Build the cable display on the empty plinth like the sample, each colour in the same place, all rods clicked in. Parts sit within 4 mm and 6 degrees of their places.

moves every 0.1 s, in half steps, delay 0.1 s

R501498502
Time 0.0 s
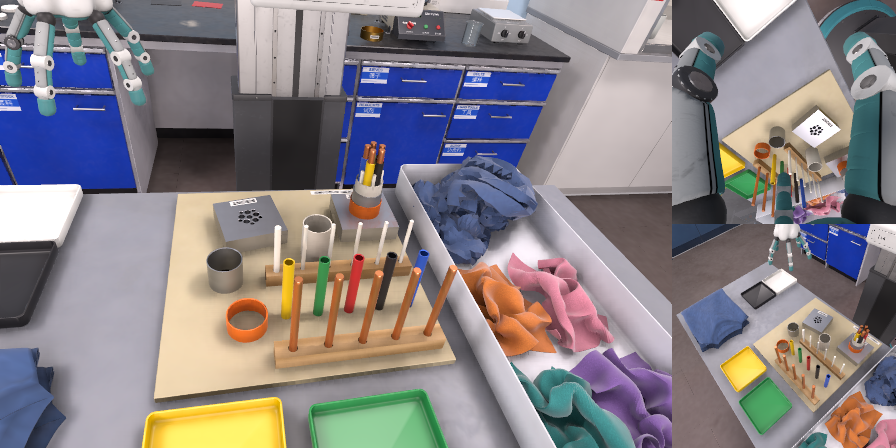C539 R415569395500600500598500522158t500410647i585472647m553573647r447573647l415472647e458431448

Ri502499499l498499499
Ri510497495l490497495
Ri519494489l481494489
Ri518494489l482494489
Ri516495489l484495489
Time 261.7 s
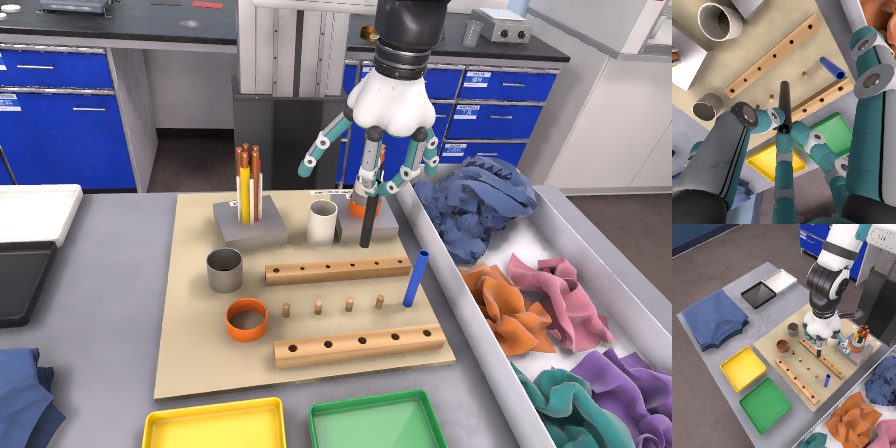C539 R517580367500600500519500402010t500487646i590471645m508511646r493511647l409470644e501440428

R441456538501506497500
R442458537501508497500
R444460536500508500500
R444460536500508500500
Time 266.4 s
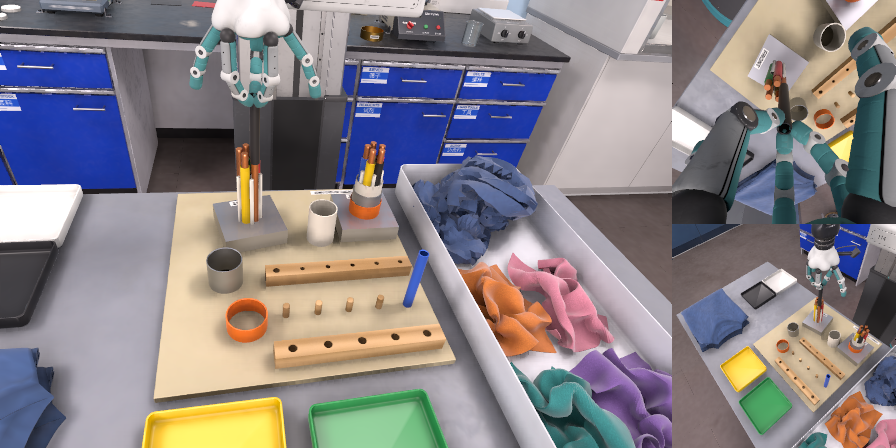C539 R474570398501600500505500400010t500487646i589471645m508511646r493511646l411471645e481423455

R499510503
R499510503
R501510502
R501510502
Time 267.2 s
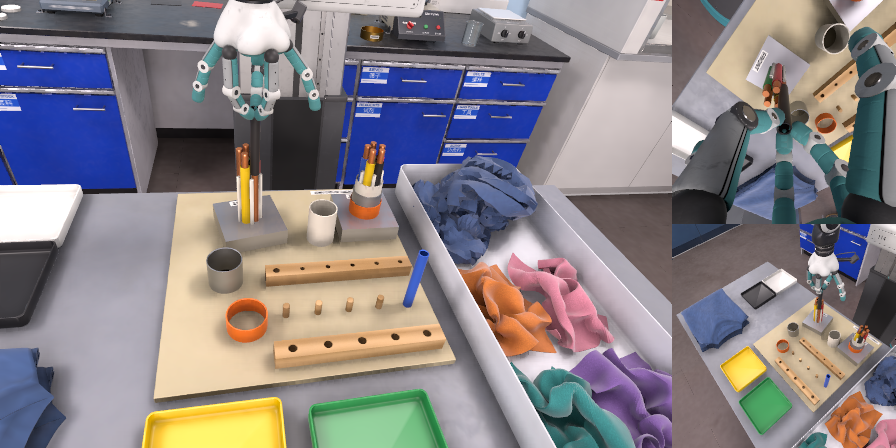C539 R474575398501600500505500400010t500487646i589471645m508511646r492511646l411471645e481425450

R496510502
R497510504
R499510503
R499510503
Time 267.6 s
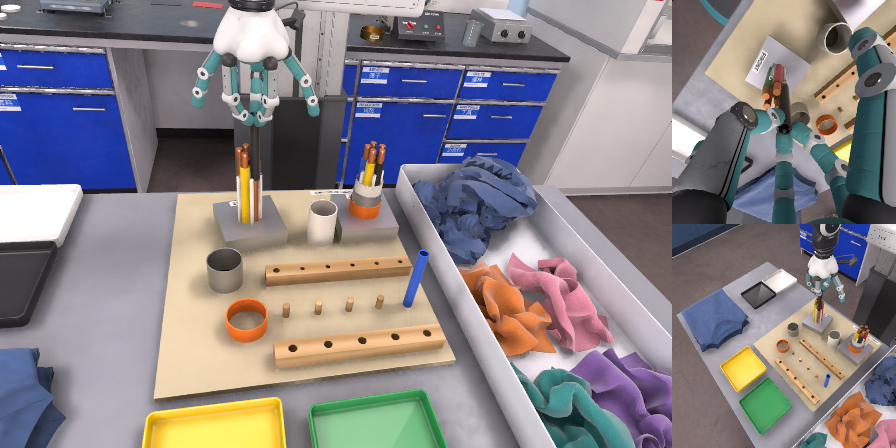C539 R474578398501600500505500400010t500487646i589471645m508511646r492511646l411471645e480426448

R498510501
R498510501
R499510503
R499510503
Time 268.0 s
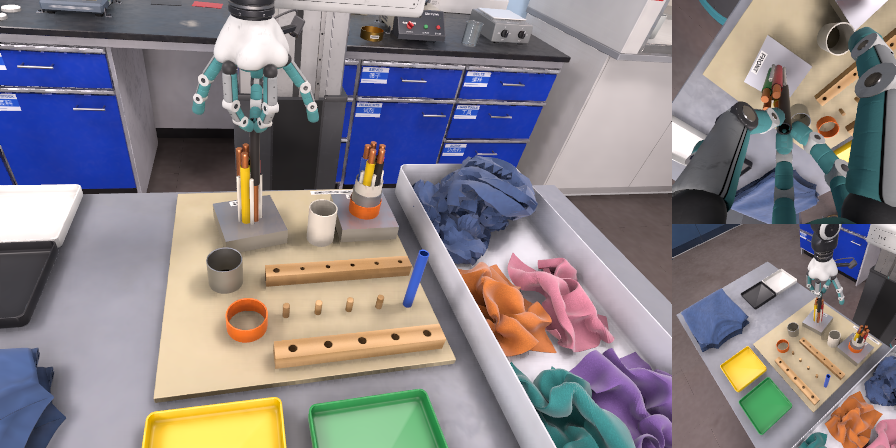C539 R474580398501600500505500400010t500487646i589471645m508511646r492511646l411471645e480427445

R499510503
R501510502
R501510502
R501510502r505493496
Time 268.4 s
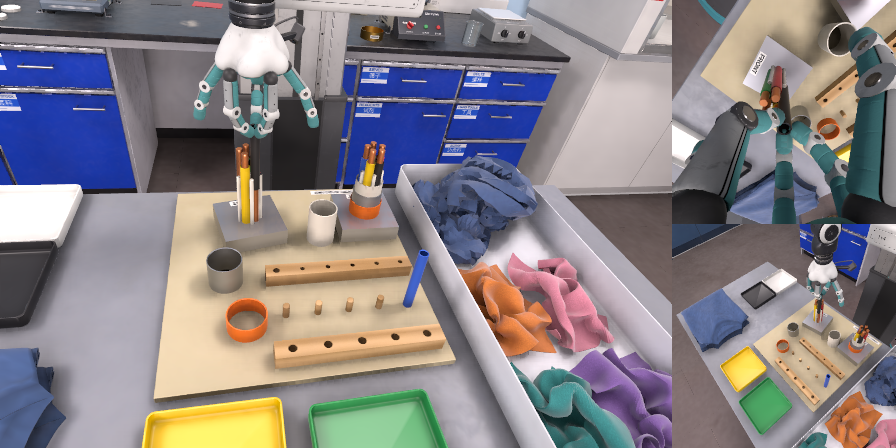C539 R474582398501600500505500400010t500487646i589471645m508511646r492511646l411471645e479429443

R501510502
R501510502
R499510503
R499510503
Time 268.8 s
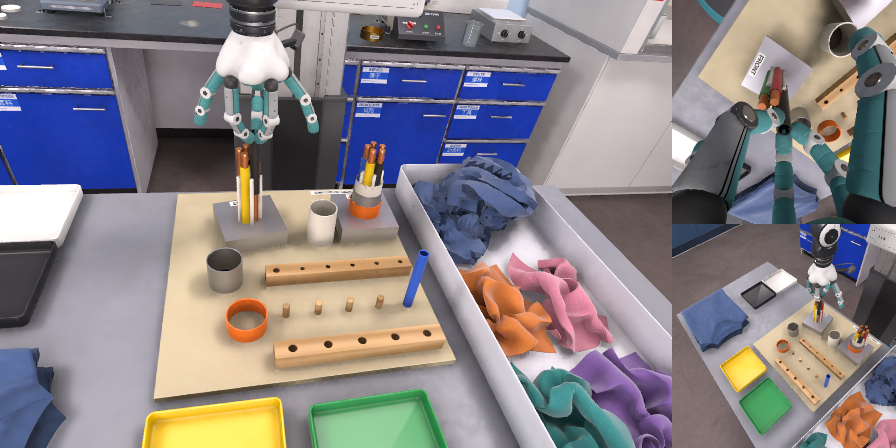C539 R474585398501600500505500400010t500488646i589471645m507511646r492511646l411471645e479430441

R501512502
R501510502
R501510502
R500510504
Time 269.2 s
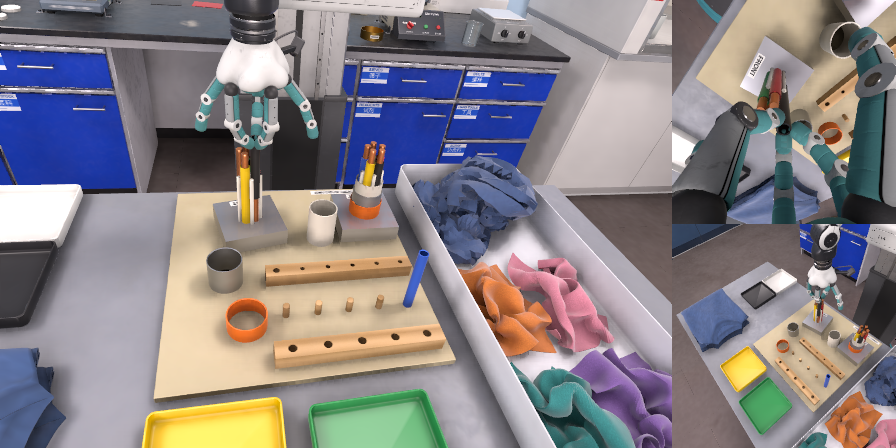C539 R474587398501600500505500400010t500488646i589471645m507511646r492511646l411471645e479431438

R500508504
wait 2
Rt500508495m496493496
Rt500504498m498497498r503497498
Rt500499500m500501500r500501500
hold
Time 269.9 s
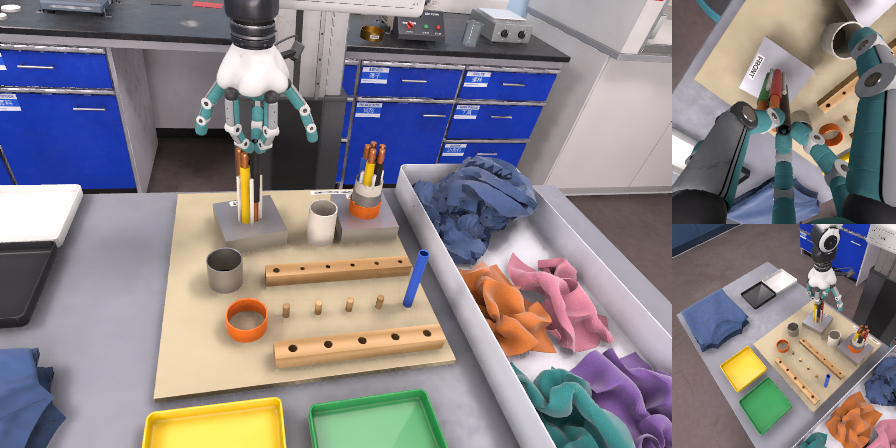C539 R474589398501600500505500400011t500487646i589471645m507512646r492511647l411471645e479432437

Rt500499500m501500500r500501500
R499500503t500499500m501500500r500500499
Rt500498500i502499499m502501500r499501500l498499499
Rt500496500m503503500r497503500
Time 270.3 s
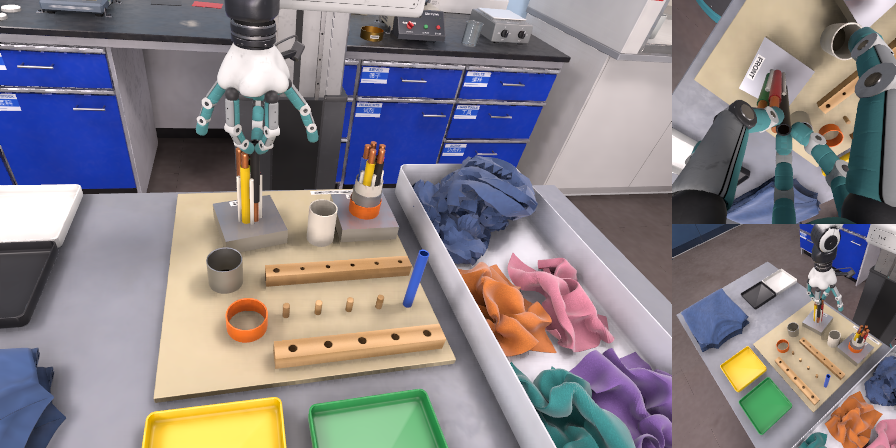C539 R474589398501600500505500400015t500486646i589471645m508513647r490513647l411471645e479432437

Rr497503500
Ri503499499m501502500l497499498
Rt500498500i511497494m501501500r500501500l488496493
R500496500i513496492l487496492
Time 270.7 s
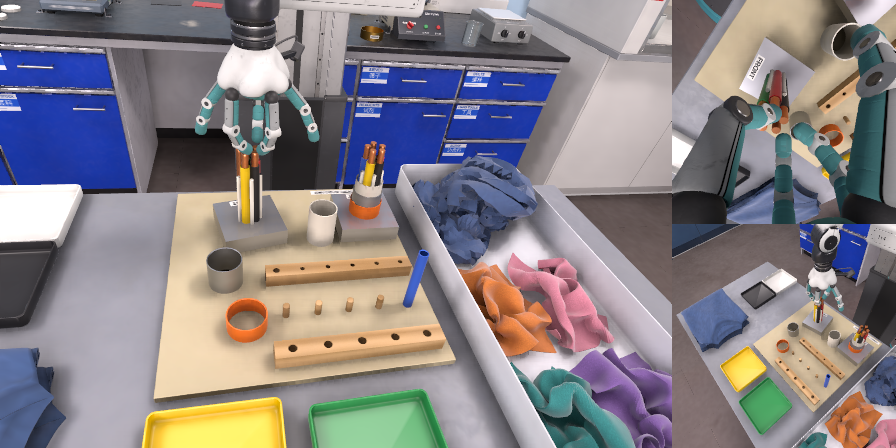C539 R474589398501600500505500400022t500482646i591470644m511516646r488516647l409470644e479432436

R500490500i513496491l487496492
R500484500i511496492l490497492
R504478498i508497494l491497493
R504482498i506498495
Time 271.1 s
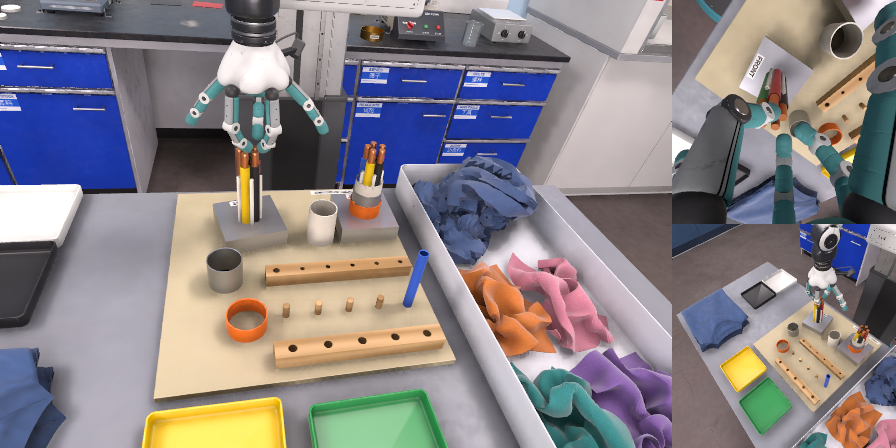C539 R474587397501600500505500400023t500481646i606465634m511516646r488516647l394466635e479431438

Rl496499497
hold
hold
R507498496t500497500m502502500r499502499
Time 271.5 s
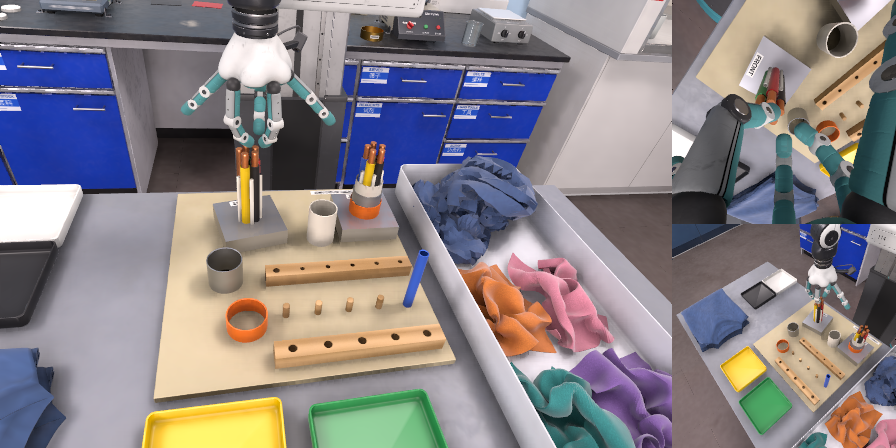C539 R475585397501600500505500400023t500481646i612463630m511516646r488516647l387464629e480430440

R516498492t500496500m502503500r498502499
R528498489r498502500
R539498483500498500500
R551500473500496500500
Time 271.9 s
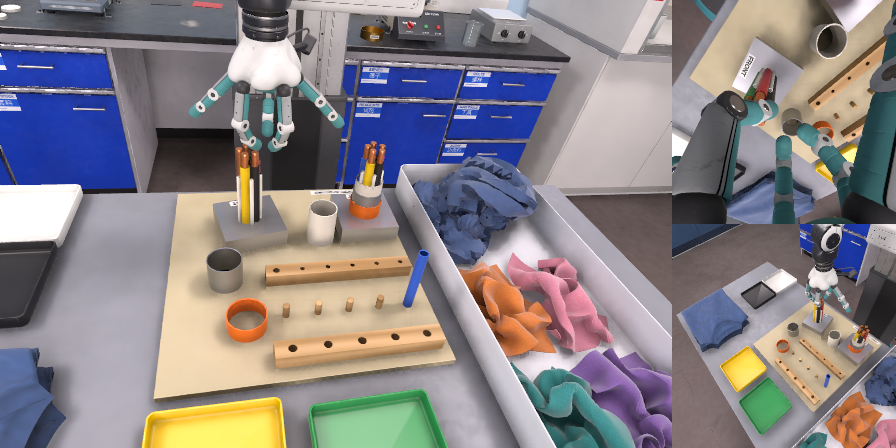C539 R480585395501600500505500400029t500477646i612463630m513518646r487518646l387464630e481430439

R563502465499496498500
R569504464499494498500
R569508464500492500500
R568510462500492500500
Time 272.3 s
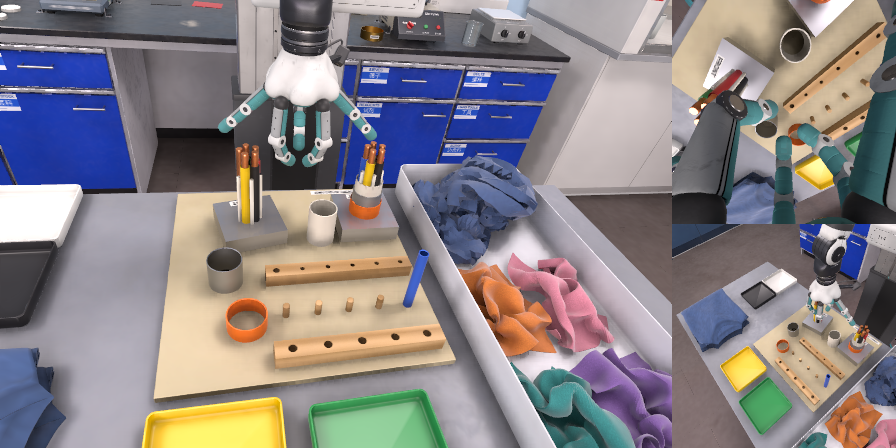C539 R494586387501600500509500400030t500477646i612463630m513519646r486518646l387464630e488433435

R570512461500492500500
R573512462499492498500
R574512464499492498500
R572512465500492500500
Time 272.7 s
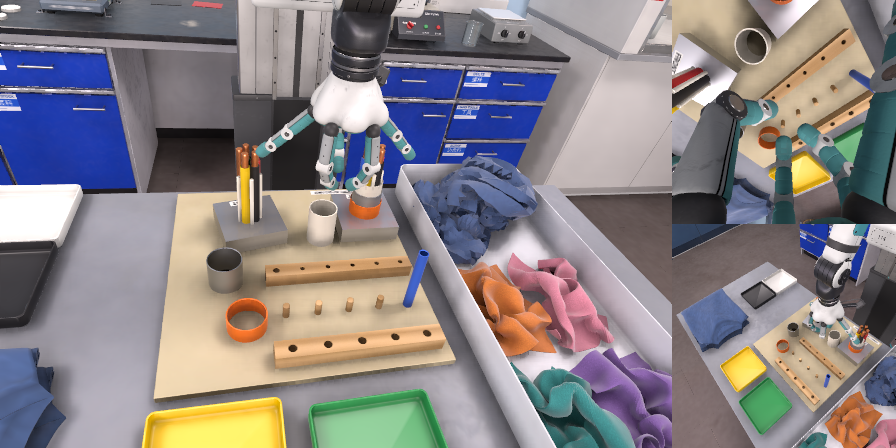C539 R510589378501600500515500401030t500477646i612463630m513519646r486518646l387464630e497438429

R569512464498492501500
R568508462497494499500
R564506462499494498500
R557508466
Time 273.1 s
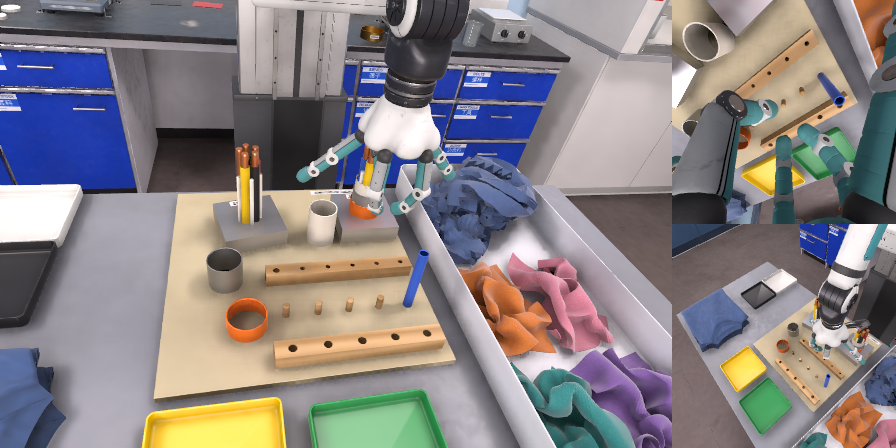C539 R525591370500600500520500402030t500477646i612463630m513519646r486518646l387464630e505444425

R552512470
R544520476
R538528482
R527532487
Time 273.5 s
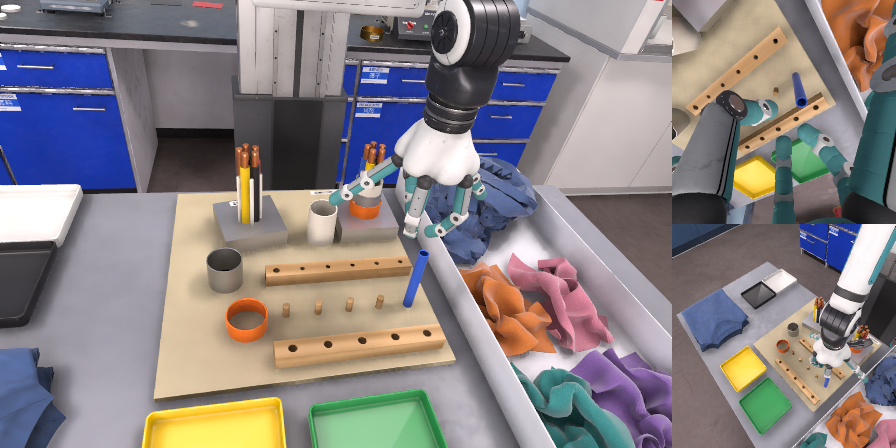C539 R537595364500600500521500402030t500477646i612463630m513519646r486518646l387464630e512450420

R518534491
R506534495
R499532498
R498526501
